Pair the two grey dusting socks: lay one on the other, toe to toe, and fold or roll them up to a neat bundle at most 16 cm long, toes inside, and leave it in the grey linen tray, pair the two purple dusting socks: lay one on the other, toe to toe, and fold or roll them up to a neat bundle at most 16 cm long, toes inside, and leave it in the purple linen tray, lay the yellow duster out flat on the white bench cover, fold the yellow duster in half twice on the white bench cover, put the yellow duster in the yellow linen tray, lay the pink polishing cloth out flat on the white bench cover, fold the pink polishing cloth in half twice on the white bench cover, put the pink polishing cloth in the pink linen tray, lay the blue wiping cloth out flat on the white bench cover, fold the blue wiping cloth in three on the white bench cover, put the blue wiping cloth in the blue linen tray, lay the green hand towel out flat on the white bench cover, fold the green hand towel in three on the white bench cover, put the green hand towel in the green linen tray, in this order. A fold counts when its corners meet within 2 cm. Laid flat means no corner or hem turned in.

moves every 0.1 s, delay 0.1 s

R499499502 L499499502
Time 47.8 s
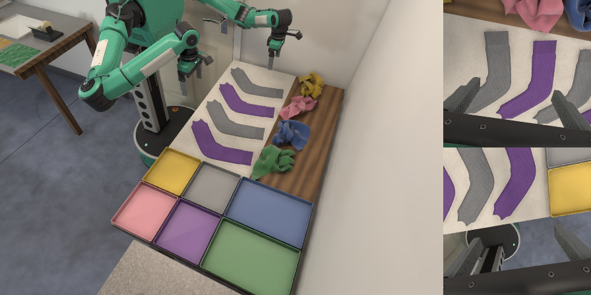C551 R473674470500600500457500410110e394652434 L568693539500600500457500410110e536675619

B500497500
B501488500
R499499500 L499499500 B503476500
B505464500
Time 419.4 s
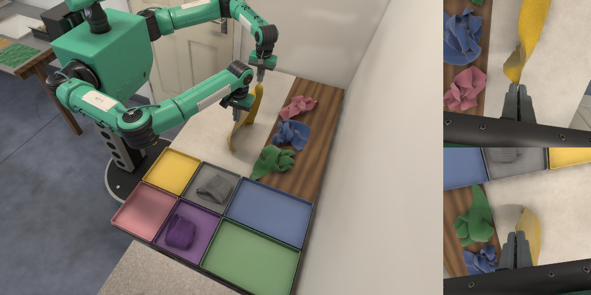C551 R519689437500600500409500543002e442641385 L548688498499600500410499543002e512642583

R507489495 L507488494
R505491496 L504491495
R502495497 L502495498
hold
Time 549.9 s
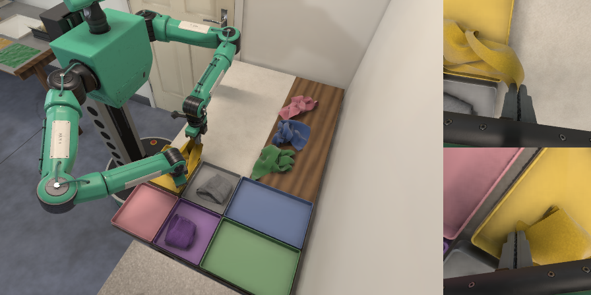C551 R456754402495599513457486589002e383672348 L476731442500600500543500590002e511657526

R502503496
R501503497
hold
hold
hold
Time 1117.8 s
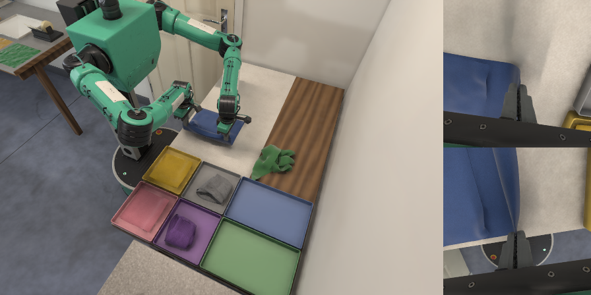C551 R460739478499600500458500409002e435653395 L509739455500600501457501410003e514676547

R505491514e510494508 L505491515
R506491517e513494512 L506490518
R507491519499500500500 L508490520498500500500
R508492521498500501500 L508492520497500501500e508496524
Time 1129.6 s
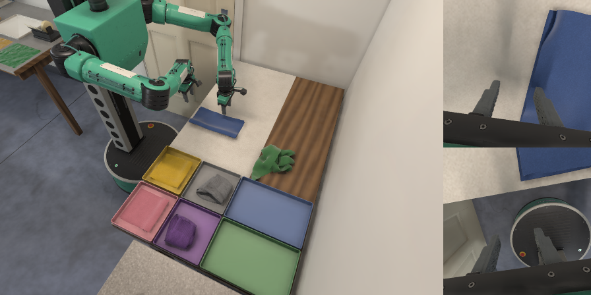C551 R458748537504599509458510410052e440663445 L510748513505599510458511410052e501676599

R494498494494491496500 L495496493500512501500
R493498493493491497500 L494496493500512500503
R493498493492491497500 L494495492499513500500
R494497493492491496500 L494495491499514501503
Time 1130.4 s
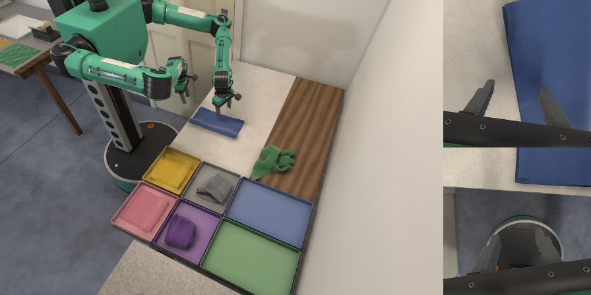C551 R454747530515598491485493401052e443654451 L506745505505600507427509433068e501675593

R494497491491489495500e504485512 L492496489499516501500e500496490
R494497491491488495500 L491497489499516501503
R494497490491488496500 L492497489500517501500
R494498490490488496500 L492497488500517501503
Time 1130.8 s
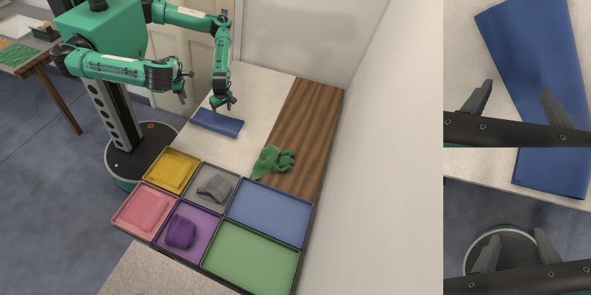C551 R452746527524595481501481402052e445648456 L503744501505600505413507452074e501674589

R494498489490488495500 L492498487499517502500
R494498490490487495500 L491499488499517502504
R494498489490487495500 L491499489500517501500
R494498489490487495500e502498507 L491499489500517501503
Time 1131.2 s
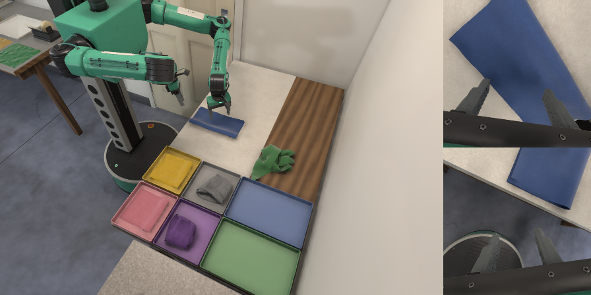C551 R450746523533591474514468406052e446645461 L501744496504600503404505472081e501674586

R495499489490488495500e501508501 L491500488499517501500
R495499489490488495503e500515497 L491501489499517501503
R495500489490487495500e500515496 L491501489499516501500e498499489
R496499489490487495496e500512497 L492499489500516501503
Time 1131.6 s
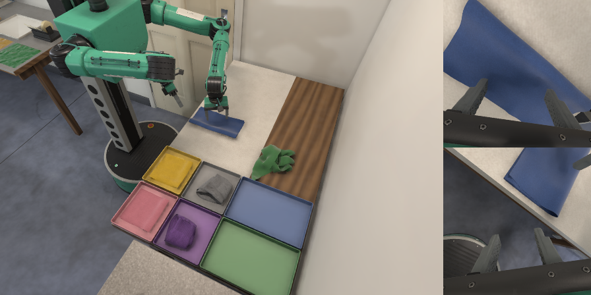C551 R449745518544584469528454416055e446647462 L497744492503600502400503497087e500674582

R496501490490488495500e501508502 L492500490500515501500
R496502491490488496500e501507503 L491502491500515501503
R497501491490488496500e501505504 L492501492499514501500
R497501491491488495500e501505502 L492501492499514501503
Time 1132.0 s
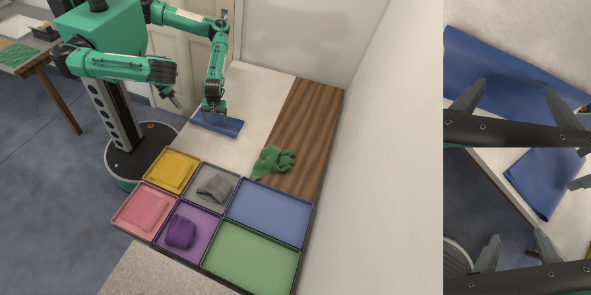C551 R447746513557575466540439432051e447652463 L494745487501600501402501522093e499674577

R498503491491488495500e501506503 L492503493499513501500
R499503491491489496500e500508500 L493503492500512501504
R500502492491490496500e499511496 L494502493500509500500e497502493
R500503492492490496503e498513493 L494503494500506500500e497502492
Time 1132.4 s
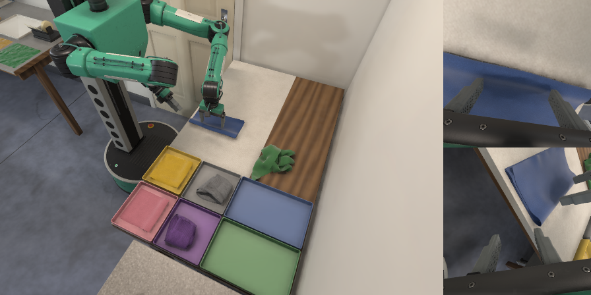C551 R447747510567567468546428448051e447655464 L491746484500600500408500539100e498675574

R500503492492490496500e499508497 L496505496
R500503493492490496496e499508497 L498509498500501500500
R501503495493490496500e498510493 L500512500
R502503495493491496500e497512489 L500513501
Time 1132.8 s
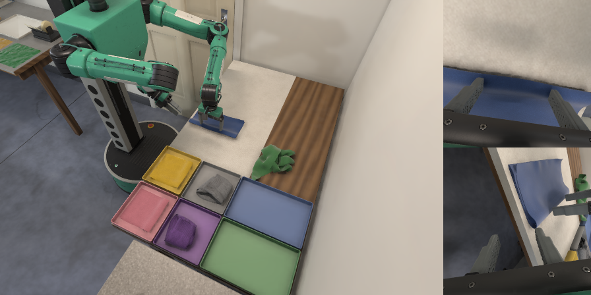C551 R447749507575559471548421463050e447660462 L490749482500600500410500543100e498677573

R502503494493491496500e496512488 L499513501
R501503496494492497500e496510489 L499510500
R499502498496495498500e497507492 L499506501
hold
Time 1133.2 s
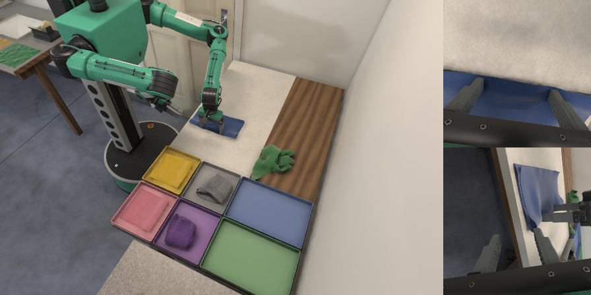C551 R448750505581554475548416476050e445663459 L490753482500600500410500543100e497678573

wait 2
R500499500
hold
R500499500
hold
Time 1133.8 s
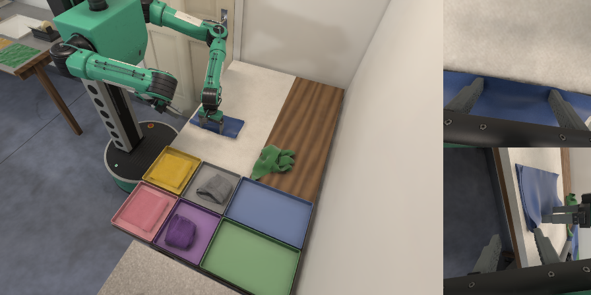C551 R448750505581552475548415478050e445664459 L490753482500600500410500543100e497678573

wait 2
L497504502
L494504503
L491504505
L489504506
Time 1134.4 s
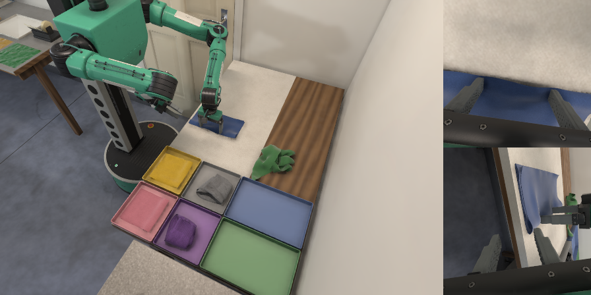C551 R449750505581553475548415478050e445664458 L489754483500600500410500543100e497678573

L487503506
L486503506
L486502506
L487502506
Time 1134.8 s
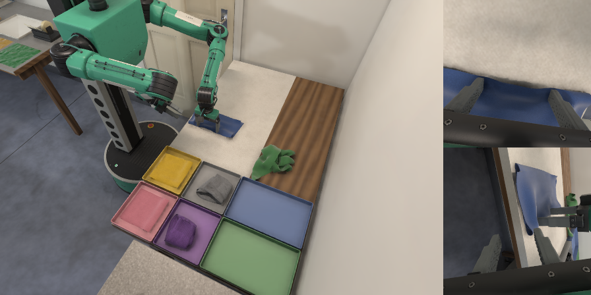C551 R449750505581553475548415478050e445664458 L485754485500600500410501543100e497679574

L489502505
L491502505
L493502504
hold
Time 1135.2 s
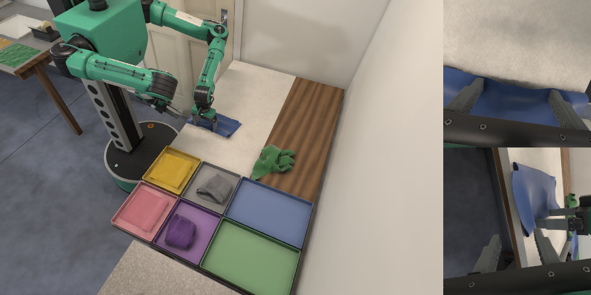C551 R449750505581553475548415478050e445664458 L481754486500600499410501543100e498679576

hold
hold
L498496501
L499491501
L499487501
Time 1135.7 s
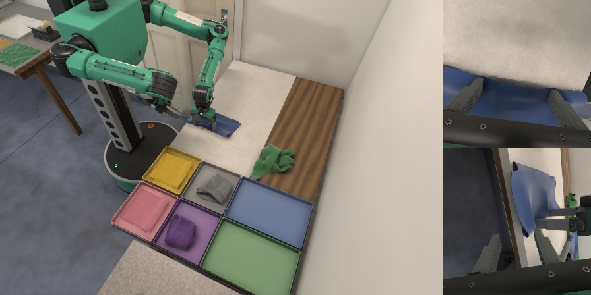C551 R449750505581553475548415478050e445664458 L481753486500600500410500543100e498679576

L498486502500500500490
L498486507500500500484
L500486514500500500474
L500488521
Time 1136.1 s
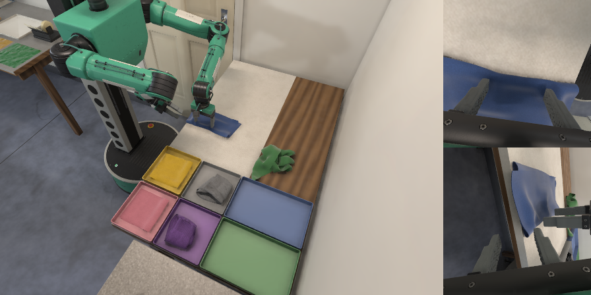C551 R449750505581553475548415477050e445664458 L481748488500600500410500543074e499676577

L500490527500500500485e507492524
L499493531e506492528
L499494534500500500484
L498497536
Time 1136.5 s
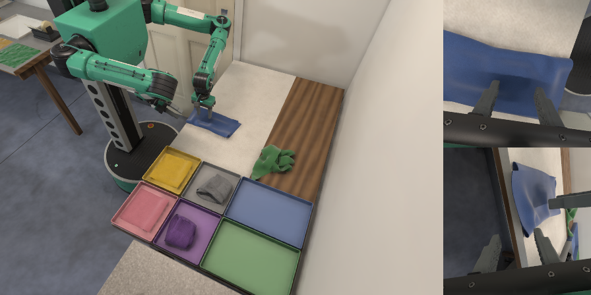C551 R449750505581553475548415478050e445664458 L481744500500600499410500543043e501673587

L498500537501500500484
L498500533
L497501529500500500487
L497501525
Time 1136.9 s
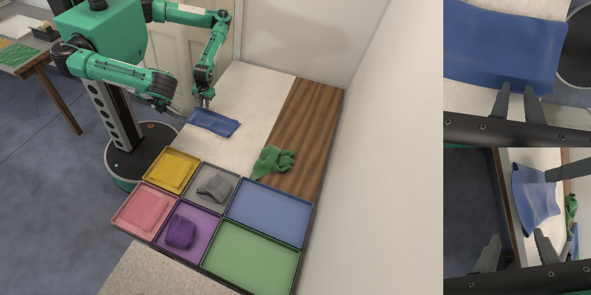C551 R449750505581553475548415478050e445664458 L481744514500600500410500543011e502672601

L498500522
L499500513
L499500505
hold
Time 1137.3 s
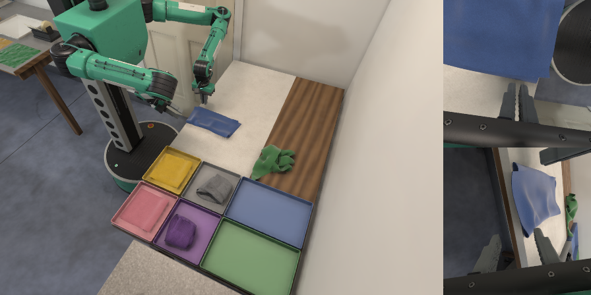C551 R449750505581553475548415478050e445664458 L480744522500600499410501543006e502672610

hold
hold
hold
R506493496501500501500 L498502500
R513486490501500502500 L496505501
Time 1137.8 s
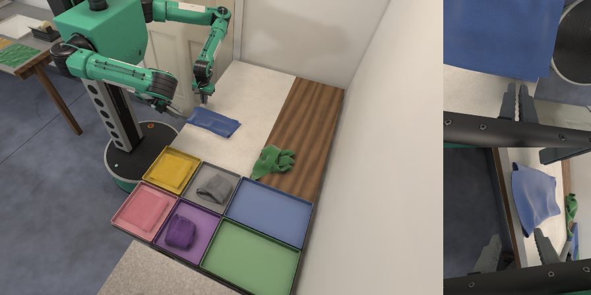C551 R450749504581553476548415477050e445663457 L480745522500600499410500543006e502672610

R517482486501500502500 L495507501
R518483486501500502500 L495507501500500500504
R520484485501500502500e486479468 L495507502500500500504
R522486484501500502500e480490458 L494508503e500502499
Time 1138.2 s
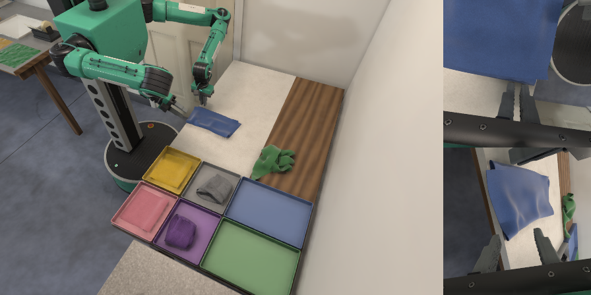C551 R458742499579556476551417476050e441651447 L478748522500600499410500543010e501675611

R522492485501500502500e479499458 L494508503500500500496
R520499487501500502500e481506465 L496506501500500500490
R515507491501500501500e485515473 L496508502
R510510494e487521480 L497506502
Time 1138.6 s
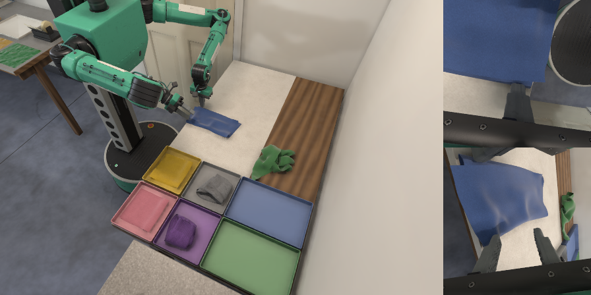C551 R466742493577559477554419475050e434654433 L477752523500600500410500543000e501676611

R505512497e490524487 L497506501
R500512498e493520491 L499506500
R499510499e494517493 L499505499
R499506500e494513493 L499502500
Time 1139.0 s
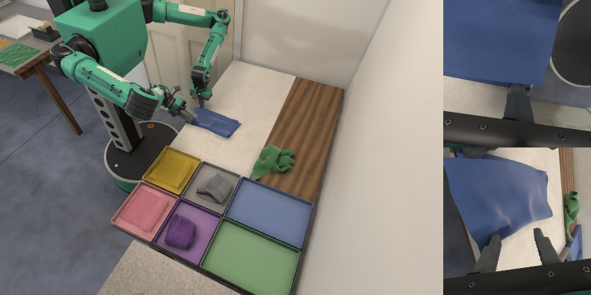C551 R468746492578559477553419475050e431661429 L476754523500600500410500543000e501677611

Re496507496
hold
hold
R498501501e497506497 L497500501
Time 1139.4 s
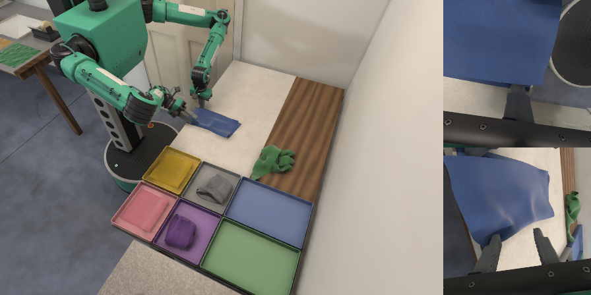C551 R468747492578558477553419475049e430664428 L476754523500600499410500543000e501677610

R496501501e495510495 L495500502
R493501502e494512494 L492500503
R492501503e494512495 L491500504
R491501504 L490500505
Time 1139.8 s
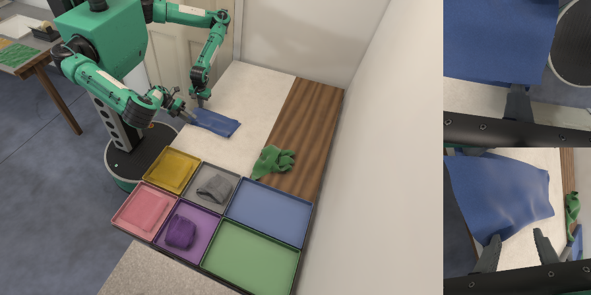C551 R466747493578558477553419475049e428667426 L475754524500600499410500543000e501677611

R491501504 L490500505
R491501504 L491500504
R492501503 L493500503
R494501502
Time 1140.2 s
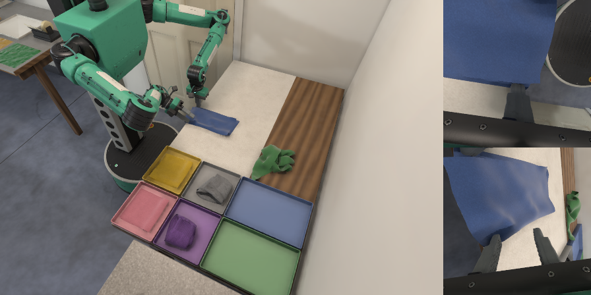C551 R464747494578558477553419475049e427670426 L471754526500600499410500543000e500678611

hold
L498500501
hold
R498500500
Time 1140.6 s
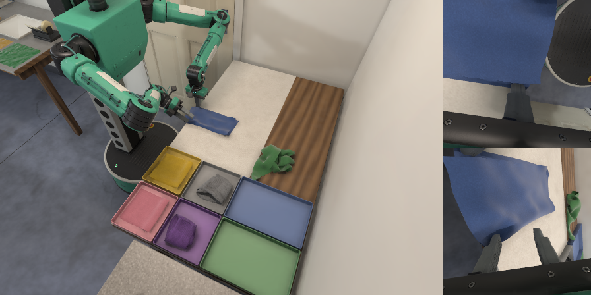C551 R463747494578558477553419475049e427671426 L471754526500600499410500543000e500678612

R498497500
R500494500
R503494499
R506498498
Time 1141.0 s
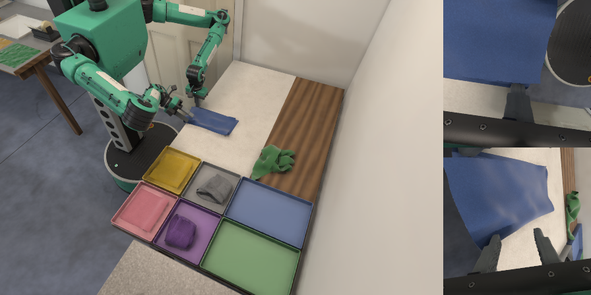C551 R463746494578558477553419475050e427670426 L471754526500600499410500543000e500678612

R505503498
R502505499
R497504500
R495501501 L499499500
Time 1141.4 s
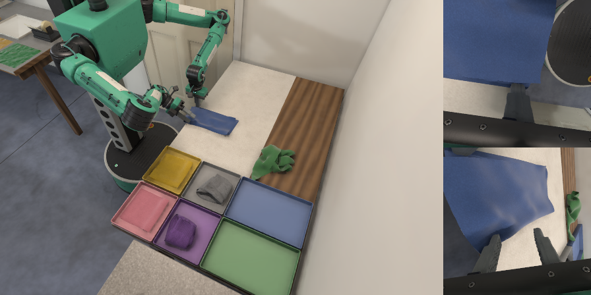C551 R465747493578558477553419475050e427670425 L471754526500600499410500543000e500678612

R494500502 L499495500
R493500503 L499491498
L500490492
L501492485
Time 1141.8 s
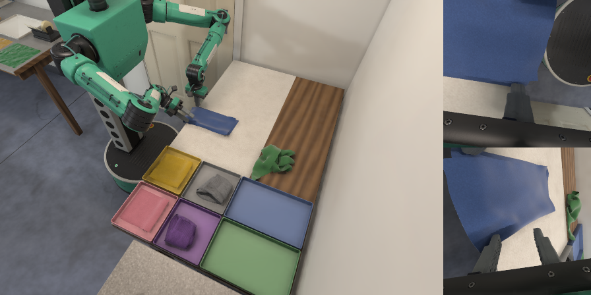C551 R463747494578558477553419475050e427671426 L471752525500600499410500543000e501677611

L502497480
L501502479
L500506485
L500507492
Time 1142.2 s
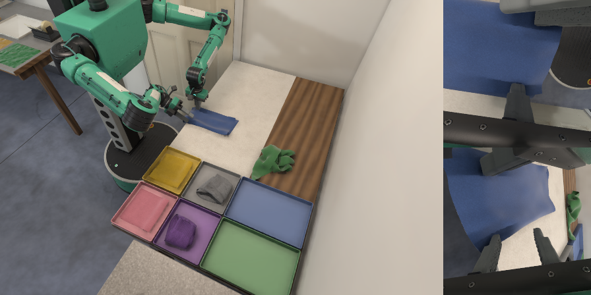C551 R463747494578558477553419475050e427671426 L471752517500600500410500543000e501678603

L501505498
L502501500
L504499501
L506499501
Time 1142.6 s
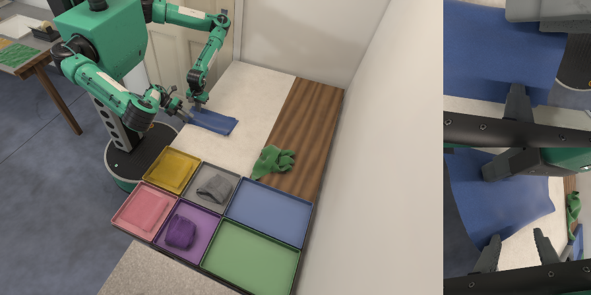C551 R463747494578558477553419475050e427671426 L473754517500600500410500543000e501679603

L507499502
L507499502
L506499501
L505498501
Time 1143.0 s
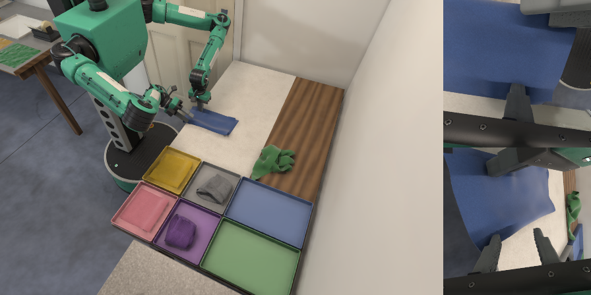C551 R463747494578558477553419475050e427671426 L475754517500600500410500543000e501678604

L503495500
L501491500
L499484502
L498480504
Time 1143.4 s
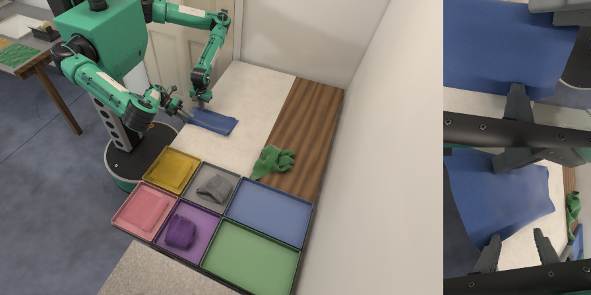C551 R463747494578558477553419475050e427671426 L477750518500600500410500543000e501676605

L497485503
hold
hold
hold
L508498496
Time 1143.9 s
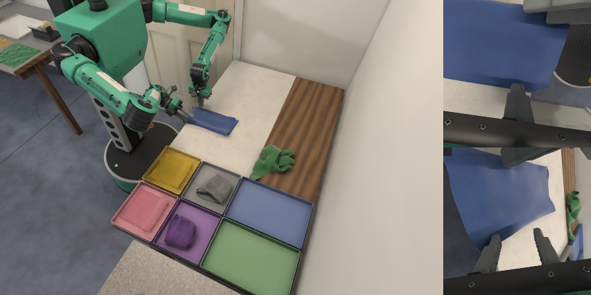C551 R463747494578558477553419475050e427671426 L476747518500600500410500543000e502674606

L518497491e502494494
Re502497501 L528496486
L533497483
L537498480
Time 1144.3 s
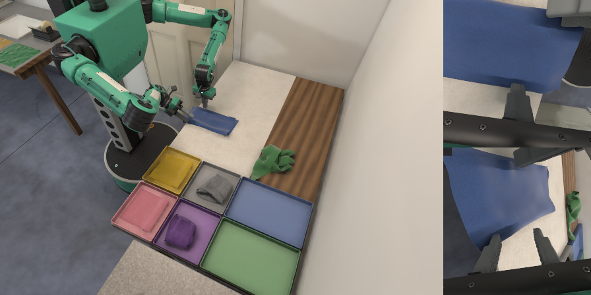C551 R463747494578558477553419475050e427671426 L483746515500600500410500543000e502673604

L539499478
L539500478
L539502479
L535505481e498501477
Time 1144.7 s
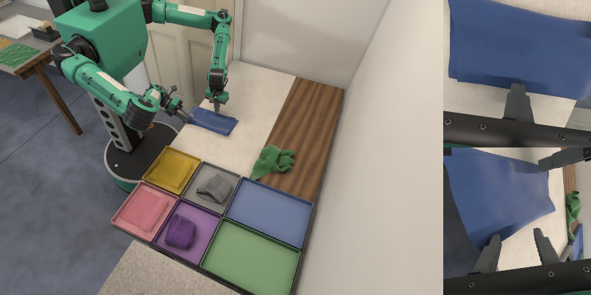C551 R463747494578558477553419475050e428670426 L502746505499600500410499543000e502673595

L532508483e498502478
L526510486
L520513489
L511511494
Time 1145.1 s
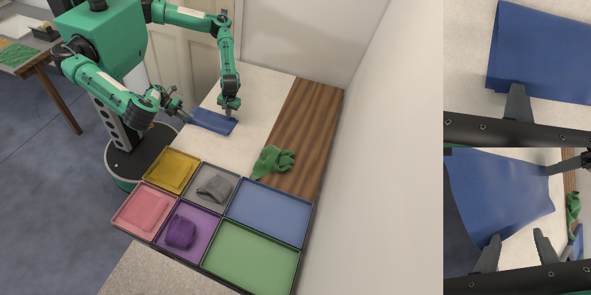C551 R463747494578558477553419475050e428670426 L514750498499600500410499543000e501674588

L503511498
L501506501
L502502500
L504499499
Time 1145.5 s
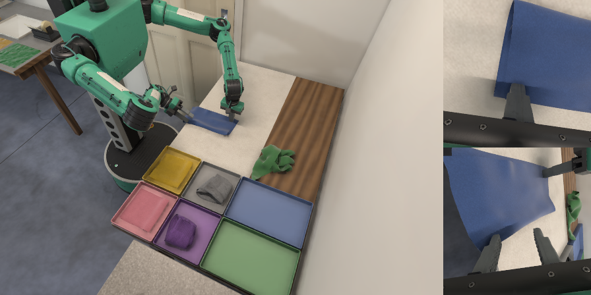C551 R463747494578558477553419475050e428670426 L517754498500600500410500543000e501676587

L505499499
L506499499
L506499499
L505499498
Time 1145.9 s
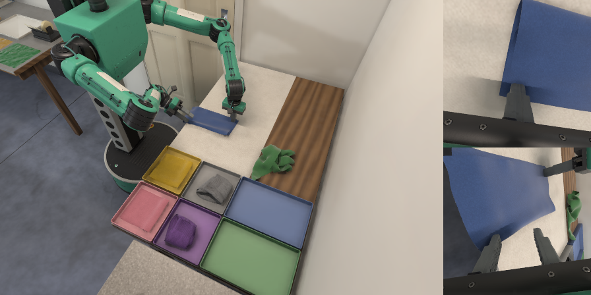C551 R463747494578558477553419475050e428670426 L519754497500600500410500543000e500676586

L504499499
L502496499
L500492501
L496485503
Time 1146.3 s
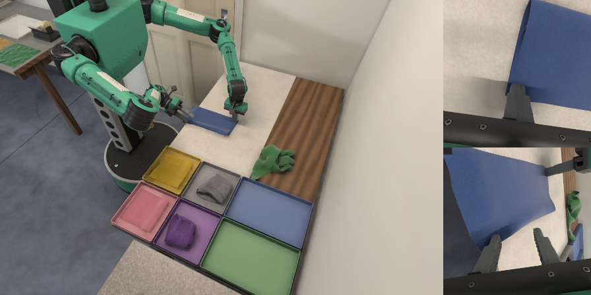C551 R463747494578558477553419475050e428670426 L521753496500600500410500543000e500676585

L493481505
L494486504
hold
hold
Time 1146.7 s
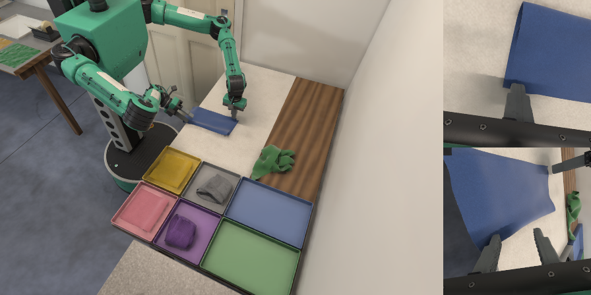C551 R463747494578558477553419475050e428670426 L519747498500600499410500543000e501673588

hold
L497507499
L495514499e498505494
L495515499
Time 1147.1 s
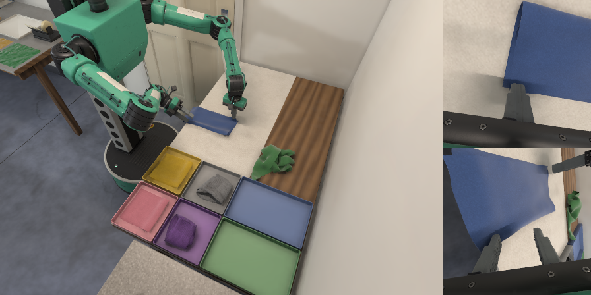C551 R463747494578558477553419475050e428670426 L519748498500600500410500543000e501674587

L497511500
L498507500
L499503500
L501500500
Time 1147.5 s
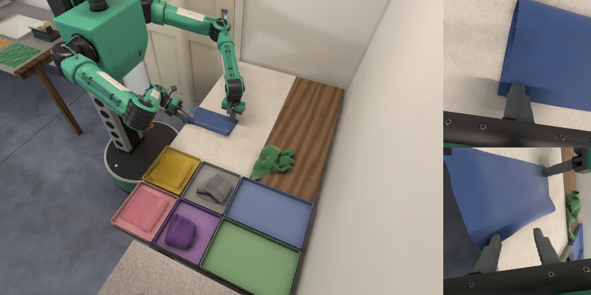C551 R463747494578558477553419475050e428670426 L518754497500600500410500543000e501676586

L502500499
L504500498
L505499498
L505499498
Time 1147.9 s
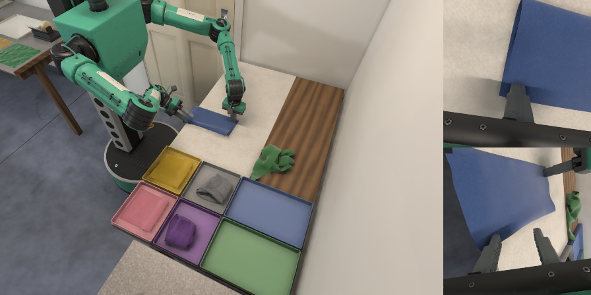C551 R463747494578558477553419475050e428670426 L519754497500600500410500543000e500676586

L506500498
L505500498
L504499498
L503499499
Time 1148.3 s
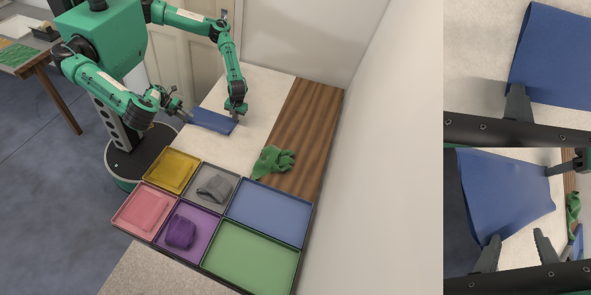C551 R463747494578558477553419475050e428670426 L522754496500600500410500543000e500676584

hold
hold
hold
R497496501
R496492502
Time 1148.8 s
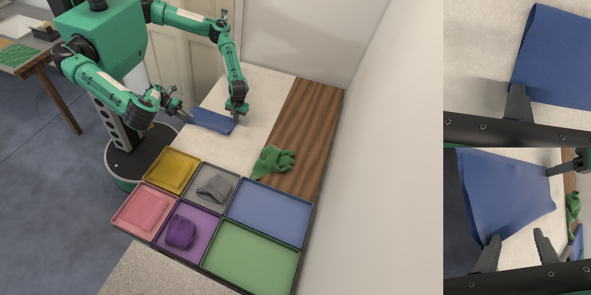C551 R463747494578558477553419475050e428670426 L522754496500600500410500543000e500676584

R492489506499500499500
R488490510499500498500
R484495515499500498500 L499495501
R483501516499500498500 L498490502
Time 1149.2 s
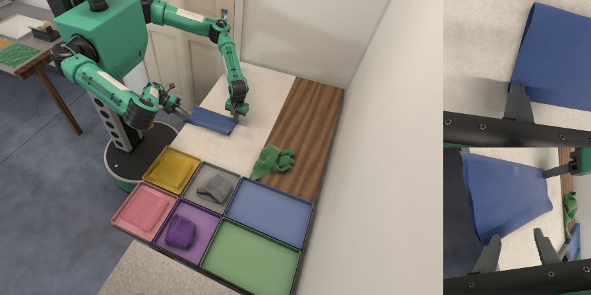C551 R460744496579557477552418475050e429671428 L522754496500600500410500543000e500676584

R483506517499500497500e509518519 L492487504
R484510515499500497500 L484486508
R486512513499500498500 L475487512
R489512510499500498500 L468489514e503494517
